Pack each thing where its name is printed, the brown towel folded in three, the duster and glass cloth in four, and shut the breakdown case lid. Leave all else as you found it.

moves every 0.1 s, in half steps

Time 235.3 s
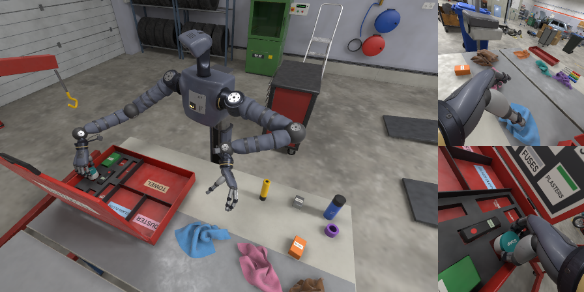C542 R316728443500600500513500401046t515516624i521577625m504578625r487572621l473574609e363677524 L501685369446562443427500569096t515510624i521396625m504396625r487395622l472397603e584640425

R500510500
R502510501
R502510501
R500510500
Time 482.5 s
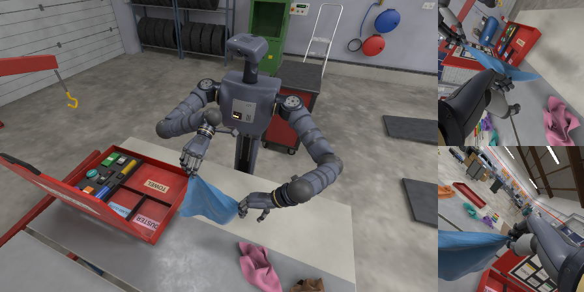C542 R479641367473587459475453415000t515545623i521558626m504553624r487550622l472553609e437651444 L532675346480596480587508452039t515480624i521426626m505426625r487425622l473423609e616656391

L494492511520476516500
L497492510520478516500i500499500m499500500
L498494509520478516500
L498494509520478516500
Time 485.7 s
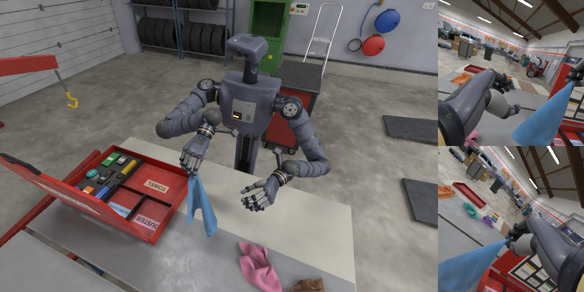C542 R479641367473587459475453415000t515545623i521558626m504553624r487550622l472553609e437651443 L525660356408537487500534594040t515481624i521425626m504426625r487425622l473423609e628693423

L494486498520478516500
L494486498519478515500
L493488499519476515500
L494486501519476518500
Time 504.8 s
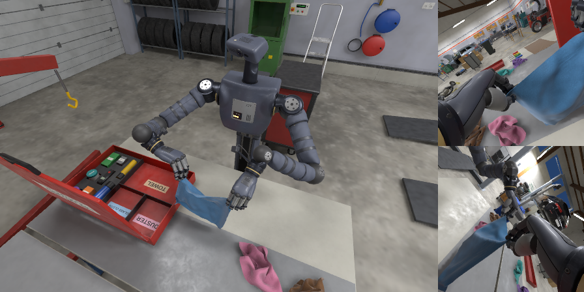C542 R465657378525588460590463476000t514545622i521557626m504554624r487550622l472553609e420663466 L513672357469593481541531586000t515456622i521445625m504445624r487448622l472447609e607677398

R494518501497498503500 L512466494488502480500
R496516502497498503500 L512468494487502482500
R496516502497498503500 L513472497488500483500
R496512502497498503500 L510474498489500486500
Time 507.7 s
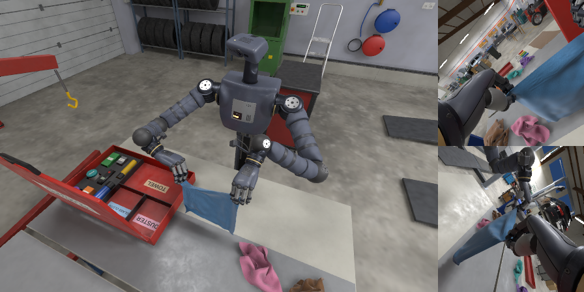C542 R463662378523588458591466479000t514545622i521557626m504554624r487550622l472553609e420665468 L518662355487594469549533581000t515456622i521445625m504445624r487448622l472447609e605667392

R500512500 L498510499
R498522499 L498522499
R497532497503500500500 L498534499501500498500
R497540497 L497542497
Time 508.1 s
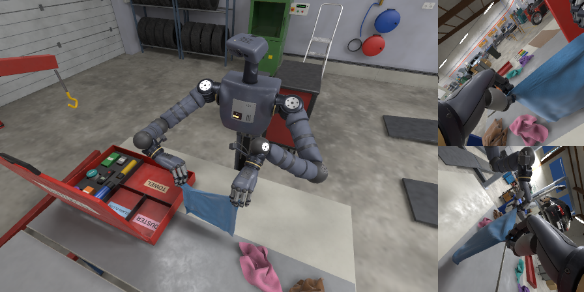C542 R463666377523588458591466479000t514545622i521557626m504554624r487550622l472553609e421667469 L517666355487594469549533581000t515456622i521445625m504445624r487448622l472447609e606669393

R498544499503500500500 L497544497503500500500
R502544504503500500500 L501542506504500498500
R504538511503500500500 L504536511
R508532519503500500500e495512522 L508532519503500500500
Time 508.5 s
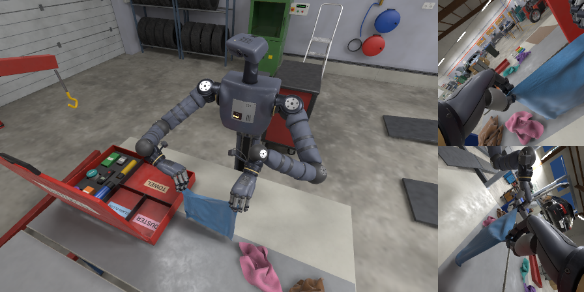C542 R463676378524589460591466478000t514545622i521557626m504554624r487550622l472553609e422671471 L517676355488595471549531581000t515456622i521445625m504445624r487448622l472447609e608673396

R510526526504500498500e491510527 L510528526504500498500
R512524530 L511524527504500498500
R512524530504500498500 L513524528
R512522530 L513522528503500500500
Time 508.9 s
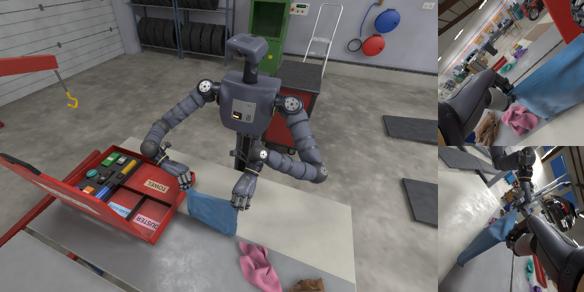C542 R465682384524589462591465477000t514545622i521557626m504554624r487550622l472553609e420674477 L520682361489596473549529582000t515456622i521445625m504445624r487448622l472447609e611676398

R512524530504498498500 L512524530504500498500
R512526530 L512524530504500498500
R511526527504500498500 L510526529504500498500
R510526526504500498500 L511528527504500498500
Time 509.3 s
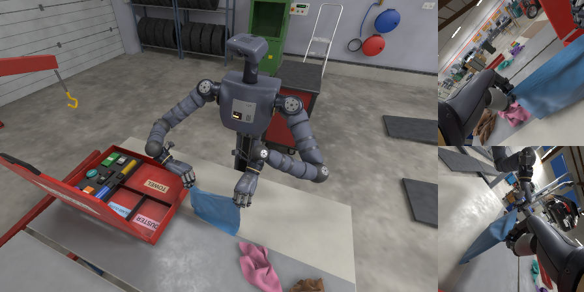C542 R468688391526590465591465476000t514545622i521557626m504554624r487550622l472553609e420677483 L522687368490597476550526583000t515456622i521445625m504445624r487448622l472447609e614679401

R510528526504500498500 L511530524505500497500e515504510
R511528524504500498500 L511528524505500497500
R511530524505500497500 L511528524504500498500
R510530526505500497500 L510530526504500498500
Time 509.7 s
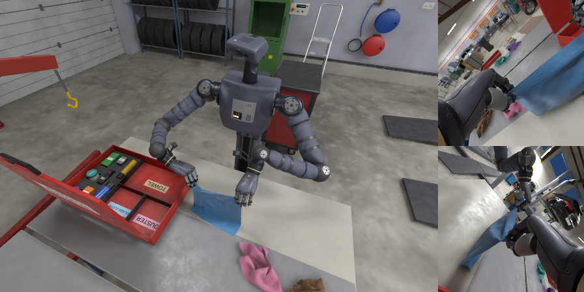C542 R470693395527591467590464475000t514545622i521557626m504554624r487550622l472553609e420679488 L525693373492597479550522584000t515456622i521445625m504445624r487448622l472447609e617681404

R510528526504500498500 L510528526504500498500
R510528526506500499500 L511528524506500499500
R511530524506500499500 L511530524507500498500
R511530524504500498500 L511530524
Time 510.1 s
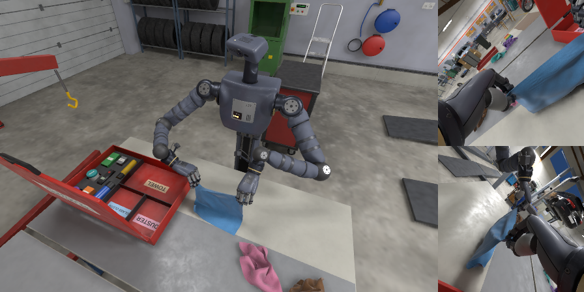C542 R472700401528591471590464474000t514545622i521557626m504554624r487550622l472553609e420681493 L527699378492598482550519584000t515456622i521445625m504445624r487448622l472447609e620683407

R510528526504500498500 L510530526504500498500
R510528526504500498500 L508528525504500498500
R510530526504500498500 L508528525504500498500
R510530523504500498500 L511528524505500497500
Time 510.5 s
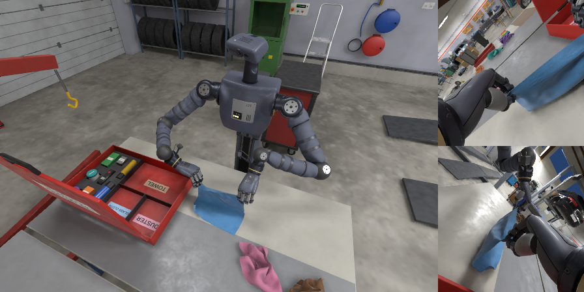C542 R475706407529592473589464473000t514545622i521557626m504554624r487550622l472553609e420683499 L529706384494599485550516585000t515456622i521445625m504445624r487448622l472447609e623685411

R510528523504500498500 L511528524505500497500
R511528524506500499500 L511530524504500498500
R510528526506500499500 L511530524504500498500
R510526523504500498500 L510526523504500498500
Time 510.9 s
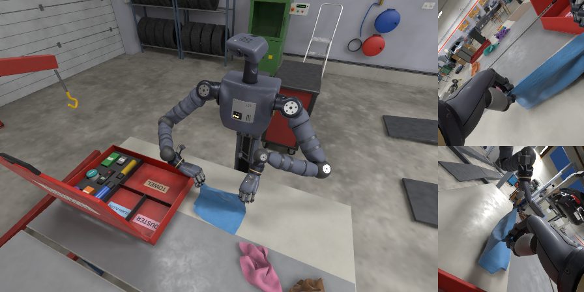C542 R477713413530593477589464471000t514545622i521557626m504554624r487550622l472553609e421685503 L532713390496599489551511586000t515455622i521445625m504445624r487448622l472447609e625687414

R508522519503500497500 L508520519504500498500
R504516514 L504516514
R502510507503500500500 L502510507
hold
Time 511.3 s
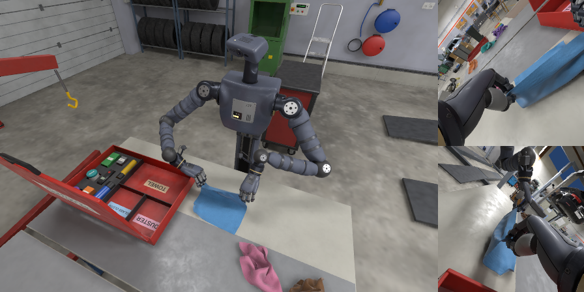C542 R478717416532592478588463470000t514545622i521557626m504554624r487550622l472553609e421686506 L533717393497600491551509586000t515455622i521445625m504445624r487448622l472447609e627688416

hold
L500500500
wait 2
R500500500500502500500 L500500497
R500502497500508500500 L498500493502500501500
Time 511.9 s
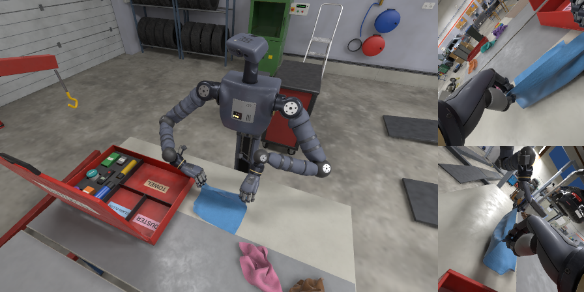C542 R479717416531593479588463469000t514545622i521557626m504554624r487550622l472553609e421686506 L533717393497600491551509586000t515455622i521445625m504445624r487448622l472447609e627688417

R496504492501518498500 L494502488e498494490
R494506488501524498500 L493502484
R493508487503530500500e496494517 L489502478501500498500
R493508484503536500500 L487504474
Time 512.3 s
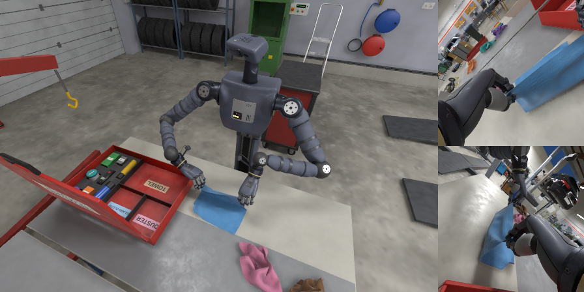C542 R477719413527593475580464451000t514545622i521557626m504554624r487550622l472553609e421685509 L531718389497600492551508586000t515455622i521445625m504445624r487448622l472447609e625687414

R493508484503538500500 L489504473
R493510484504536498500 L489504473502500501500
R494510482504536498500 L487506474
R494512482503536500500 L489508476503500500500
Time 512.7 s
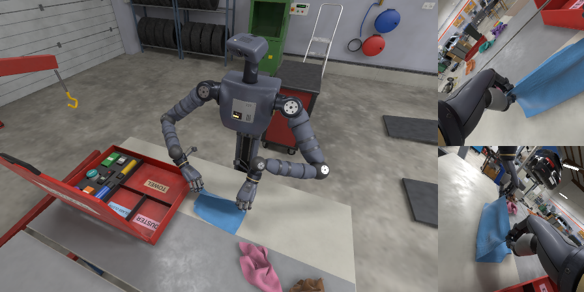C542 R475721409521593471563465430000t514545622i521557626m504554624r487550622l472553609e422686512 L528719383497600494551507586000t515455622i521445625m504445624r487448622l472447609e622687413

R494516482503538500500 L489510476
R492520481503538500500 L489514476504500498500
R491524480503536500500 L488518477
R491526480504536498500 L489520476504500498500
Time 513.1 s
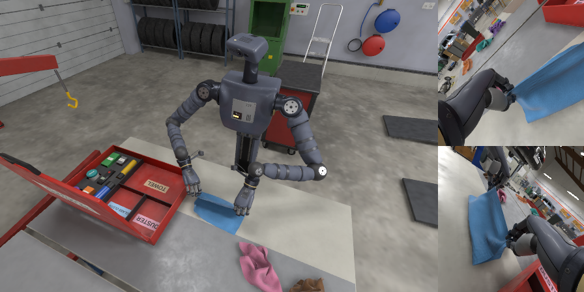C542 R473725405514594469544466417000t514545622i521557626m504554624r487550622l472553609e428693514 L526722379498600496551504586000t515455622i521445625m504445624r487448622l472447609e619688411

R491526480503538500500 L490522477504500498500
R492526481503538500500 L490520477504500498500t502489496
R492526481503534500500 L489518478
R492524481503528500500 L489520478503500500500
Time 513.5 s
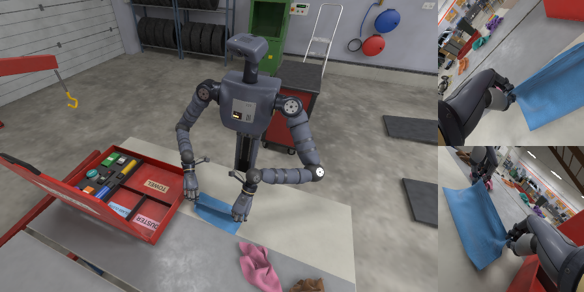C542 R471731400506595468517468407000t514545622i521557625m504554624r487550622l472553609e442704514 L523727373499600499551501586000t515455622i521445625m504444624r487448622l472447609e616688410

R492520481502520501500 L491522482
R492516481502512501500 L493520484m500503499
R491514482 L494520485
R491512482 L493522487
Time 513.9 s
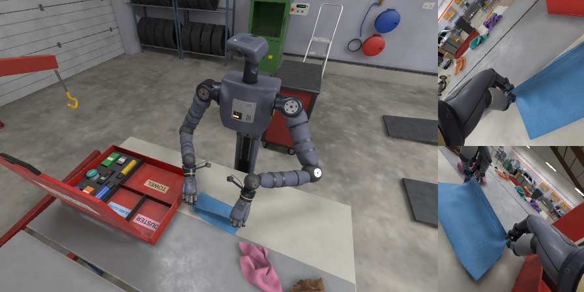C542 R469735396503595469510469405000t514545622i521557625m504554624r487550622l472553609e448707512 L522732369500600500551500586000t515455622i521444625m504444624r487448622l472447609e613689410

R491512482 L493522489i499510496
R491510485 L493522489r500501500
R493508487 L496518489
R494508488 L496516489
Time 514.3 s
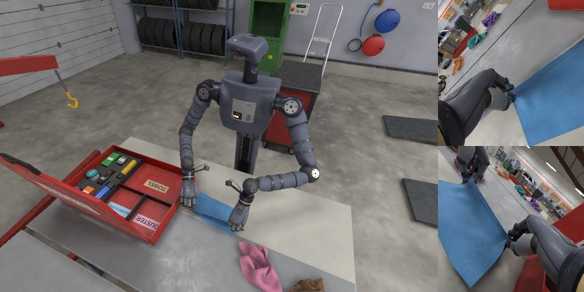C542 R467737393503595469510469405000t514545622i521557625m504554624r487550622l472553609e448707509 L520736367499600500551500586000t515455622i521444625m504445624r487449622l472447609e611690410

R495508491 L498512493
R497504495 L498506496
L498502499
hold
hold
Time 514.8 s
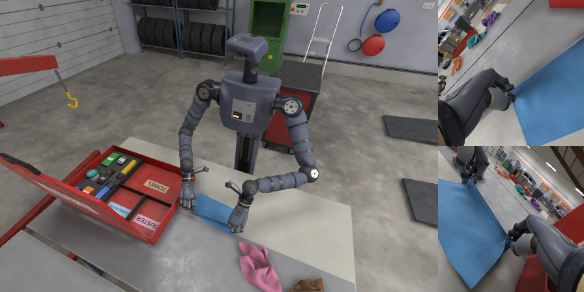C542 R467738392503595469510469405000t514545622i521557625m504554624r487550622l472553609e448707508 L520737366499600500551500586000t515455622i521444625m504445624r487449622l472447609e611691410

R500502500 L500502500
R498504499 L500504500
R498506499 L500508500
R498508499t503512495 L500510497
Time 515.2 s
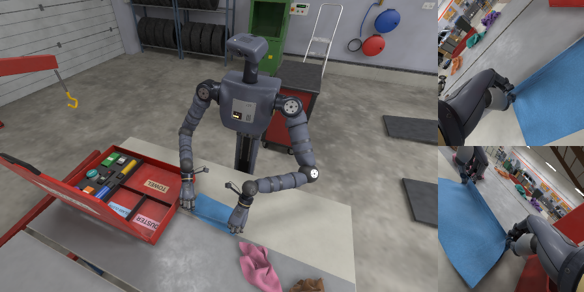C542 R467739391503595469510469406000t514545622i521557625m504554624r487550622l472553609e448707507 L520739366499600500551500586000t515455622i521444625m504445624r487449622l472447609e610691411

R497506500t502507497i499492497m501498499r500501500l500501500 L500510497t501494498i499507498m501502500r500498500l500499500
R496504502t501497500i499498499m500503500r500506500l500506500 L500506497t500504501i499500500m500498501r500493500l500494500
R493500502t501488502i500503500m500507501r500510500l500507500 L498502496t500512502i500495500m500494501r500489500l500491500e498494493
R490498502i500503500r500508500l499508500 L498498493t500511502i500496500m500495501r500493500l499493500
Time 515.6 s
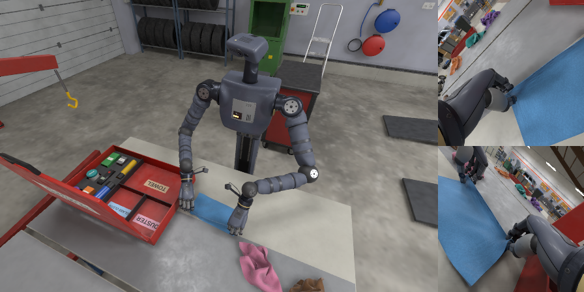C542 R466740392503595469510469405005t515539623i521558625m504558625r487558621l472558609e447707508 L519740365499600500551500586006t515462623i521442625m504441625r487441622l472440609e610691410

R490496502t501485502i500509500m500509501r500509500l500509500 L499496494t500515502i500490500m500491501r500491500l500493500
R492494504t500494500i500504500m500504500r500504500l500506500 L498496496t500506501i500496500m500497500r500497500
R493490505t500493500i500507500m500507500r500508500l501508500 L499492494t500508500i500492500m500493500r500492500l500491500
R495486506t500497500i500503500m500503500r500504500l500504500 L499488494t500502500i500498500m500498500r500497500l501496500
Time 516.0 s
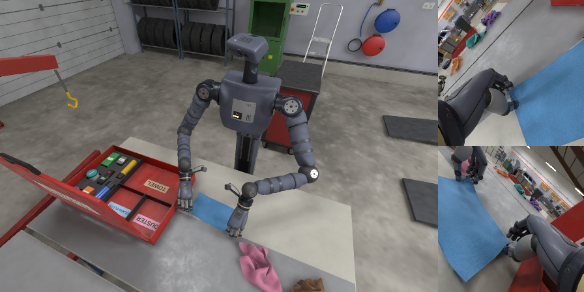C542 R464738393503595469510469405023t515528624i521565625m504566625r487566622l472568609e445706509 L519739364499600500551500586024t515473625i521434626m504434626r487434622l472432610e610690409

R496480505t500495500i500505500m500505500r500505500l500505500 L501480493t500505500i500495500m500495500r500494500l501494500
R498476506r500503500l500503500 L501476493t500502500i500498500r500497500
R498474506t500496500i500504500m500503500r500503500l500504500 L502476491t500503500i500497500m500496500r500497500l500496500
R501476506m500502500r500503500l500503500 L502476494t500502500i500498500r500498500
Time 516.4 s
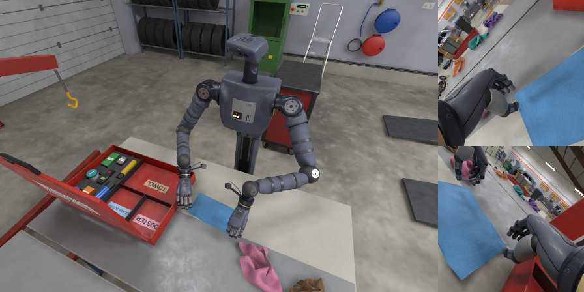C542 R463734394503595469510469405030t515524624i521569625m504570625r487570622l472572609e444705509 L519734362499600500551500586030t515476625i521431626m504430626r487430622l473428610e610689408

R500480503m500502500 L502478494t500502500i500498500
R500486503 L501484496
R499492502 L500494497501500498500
hold
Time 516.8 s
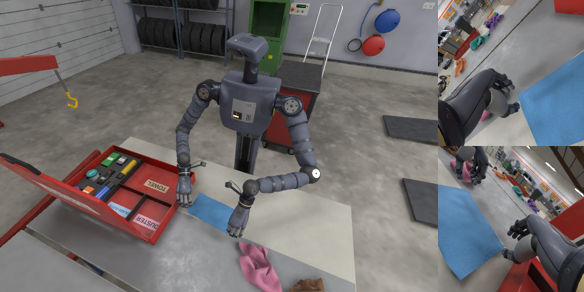C542 R463730394503595469510469405033t515523624i521571625m504571625r487572622l472574609e443704509 L520731361500600500551500586033t515477625i521429626m504429626r487428622l473427610e610688407

hold
hold
R502500501500498500500t500499500i500501500 L504494501l500499500
R503500503502494501500t500498500i500502500m500501500r500501500l500501500 L507488501t500502500i500499500m500499500r500499500
R503500503503486503500 L511478499l500499500
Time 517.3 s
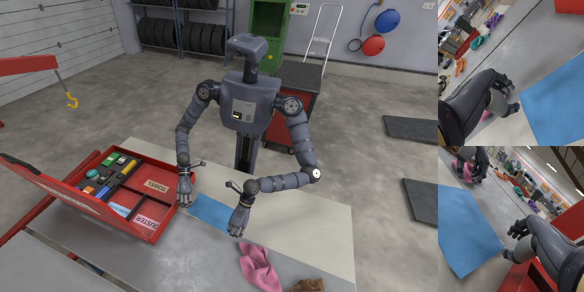C542 R463730395504595470512469406035t515522624i521572625m504572625r487572622l472574609e442704509 L520730362500600500551500586034t515478625i521429626m504429626r487428622l472426610e610687407

R505502504505478504500t500498500i500502500m500502500r500502500l500502500 L518468497t500502500i500498500m500498500r500498500l500498500
R506502505505472507500l500502500 L522460495
R509502505508468506500t500498500i500502500m500502500r500503500l500503500 L527456496t501502500i500498500m500498500r500498500l500498500
R509500505508468506500t500498500m500502500r500502500 L535456495500504500500
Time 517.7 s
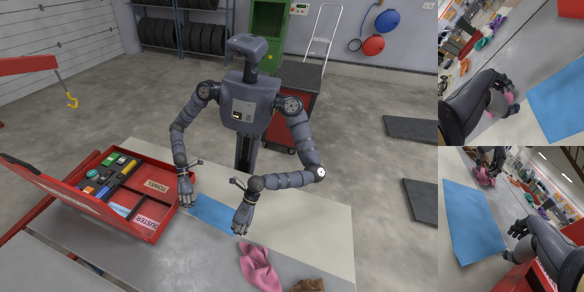C542 R465731395505596473529473408038t515520624i521574625m504574625r487574622l472576609e433698506 L524723361500600500551500586037t514479625i521427626m504427626r487426622l472424610e615684405

R508500506506468505500t500497500i500502500m500503500r500502500l500503500 L543458494500508500500t500502500i500498500m500498500r500498500l500498500
R509502508506468505500m500502500 L553462492500512500500t500502500
R511500506508466506500t500497500i500502500m500502500r500502500l500502500 L562466491500514500500t500502500i500498500m500498500r500498500l500498500
R509500505508466506500i500502500r500502500 L567470487500518500500
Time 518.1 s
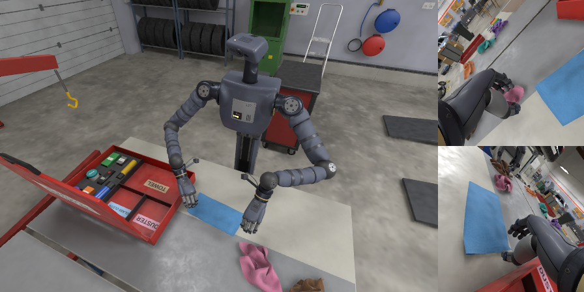C542 R467731397506598481554481418044t515517624i521576625m504577625r487577622l472579609e427692501 L536713359500600500558500582042t515482625i521424626m504424626r487424622l472422610e626677406

R509500505508468506500t500498500i500503500m500502500r500503500l500502500 L570470487500520500500t500502500i500498500m500498500r500498500l500498500
R509502505508468506500t500498500 L571470488500518500500e566446514
R509502505508466506500t500498500i500502500m500503500r500503500l500503500 L570470490500518500500t500502500i500498500m500498500r500498500l500498500
R511502506506466505500t500498500 L568470488502518501500
